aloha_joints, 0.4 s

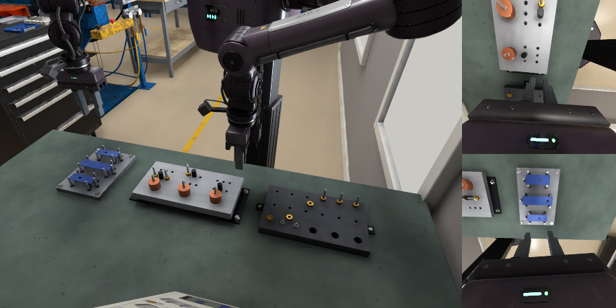R joints 120 62 -129 120 -73 6 124, 403 -284 183, 0 0 -100, 34 -94 0, 34. L joints 97 42 -118 129 -69 -10 97, 327 147 114, 0 0 -100, -97 -23 0, 16. Torso joints 833. Base. Camera 824 395 571, -69 -38 -61, -49 87 0
[1.701, 0.730, -2.057, 2.252, -1.196, -0.176, 1.701, 0.14, 2.098, 1.082, -2.258, 2.096, -1.267, 0.101, 2.171, 0.31, 0.833, 0.000, 0.000, 0.000]

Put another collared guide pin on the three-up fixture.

[1.749, 1.101, -2.163, 2.361, -1.201, -0.247, 1.424, 0.14, 2.088, 1.079, -2.262, 2.092, -1.258, 0.092, 2.170, 0.31, 0.837, 0.000, 0.000, 0.000]
